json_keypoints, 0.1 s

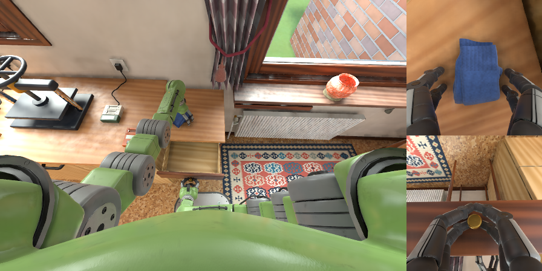R 243 69 654, 67 -3 -75, 4 100 0, 0, tips 18 -6 145, 18 4 146, -18 13 146, -18 -13 145. L 628 121 754, 0 0 -100, 59 81 0, 110, tips 18 63 147, 18 -63 147, -18 -63 147, -18 63 147. Base. Camera 97 0 1543, 45 -1 -89, -2 -100 0
{"right": {"points": [163.1, 72.1, 743.7, 242.7, 59.1, 654.3, 243.5, 79.0, 654.3], "thumb": [18.4, -5.5, 145.2], "index": [18.4, 4.2, 145.5], "middle": [-18.4, 13.0, 145.6], "ring": [-18.4, -12.6, 144.9]}, "left": {"points": [628.2, 121.6, 873.9, 666.6, 173.8, 753.7, 590.0, 68.5, 754.0], "thumb": [18.3, 63.2, 146.7], "index": [18.4, -63.0, 146.7], "middle": [-18.4, -62.6, 147.1], "ring": [-18.4, 63.5, 146.9]}, "base": [0.0, 0.0, 0.000]}

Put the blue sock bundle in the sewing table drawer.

{"right": {"points": [161.4, 70.8, 744.0, 241.2, 57.2, 654.9, 242.1, 77.2, 654.9], "thumb": [18.4, 13.2, 134.1], "index": [18.4, -23.8, 127.3], "middle": [-18.4, -15.3, 130.2], "ring": [-18.4, 13.9, 130.2]}, "left": {"points": [627.5, 121.8, 873.0, 663.2, 170.7, 752.8, 591.6, 72.1, 753.1], "thumb": [18.3, 56.2, 146.7], "index": [18.4, -58.0, 146.8], "middle": [-18.4, -58.6, 147.0], "ring": [-18.4, 59.0, 146.9]}, "base": [-0.2, 0.0, 0.000]}
